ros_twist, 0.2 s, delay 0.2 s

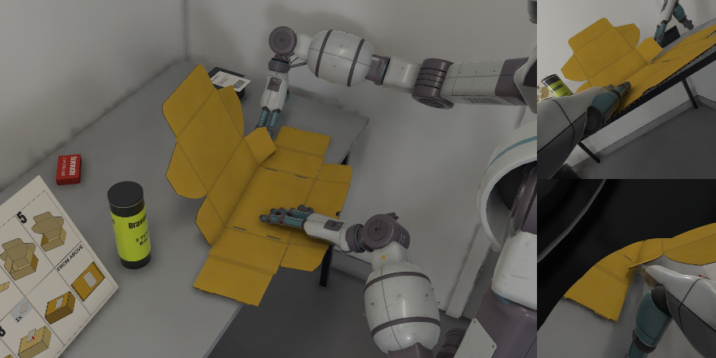R 781 -346 813, 1 -8 -100, -11 99 -8, 119, tips -2 -32 139, 37 177 120, 6 190 126. L 514 -6 743, 36 -1 -93, -93 -2 -36, 37, tips 76 -126 92, 37 -177 119, 6 -190 125. Base. Camera 172 929 1810, 33 -68 -65, -88 -47 4

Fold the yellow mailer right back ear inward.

right_twist: {linear: {x: -0.071, y: 0.007, z: 0.000}, angular: {x: 0.00, y: 0.00, z: 0.00}}
right_gripper: {position: 0.119}
right_thumb: {thumb_x: 0.000, thumb_y: 0.000, thumb_z: 0.000}
right_index: {index_x: 0.000, index_y: 0.000, index_z: 0.000}
right_middle: {middle_x: 0.000, middle_y: 0.000, middle_z: 0.000}
left_twist: {linear: {x: 0.000, y: 0.000, z: 0.000}, angular: {x: 0.00, y: 0.00, z: 0.00}}
left_gripper: {position: 0.020}
left_thumb: {thumb_x: -0.017, thumb_y: -0.006, thumb_z: -0.005}
left_index: {index_x: 0.000, index_y: 0.000, index_z: 0.000}
left_middle: {middle_x: 0.000, middle_y: 0.000, middle_z: 0.000}
cmd_vel: {linear: {x: 0.000, y: 0.000}, angular: {z: 0.00}}
